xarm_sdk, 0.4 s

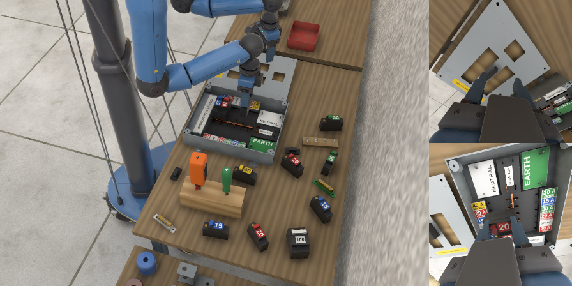R 340 -121 118, 0 0 -100, -34 -94 0, 43. L 435 117 123, 0 0 -100, 29 -96 0, 60. Base. Camera 189 -1118 1102, 2 63 -78, 100 -4 0
right.set_servo_cartesian([340.2, -120.8, 117.6, 180.0, 0.0, -19.9])
right.set_gripper_position(390)
left.set_servo_cartesian([435.4, 117.1, 123.3, 180.0, 0.0, 16.8])
left.set_gripper_position(544)
base.move(0.0, 0.0, 0.0)

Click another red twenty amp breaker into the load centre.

right.set_servo_cartesian([339.8, -121.1, 77.2, 180.1, 0.0, -19.9])
right.set_gripper_position(300)
left.set_servo_cartesian([435.2, 117.2, 123.6, 180.0, 0.0, 16.8])
base.move(0.1, 0.1, 0.0)
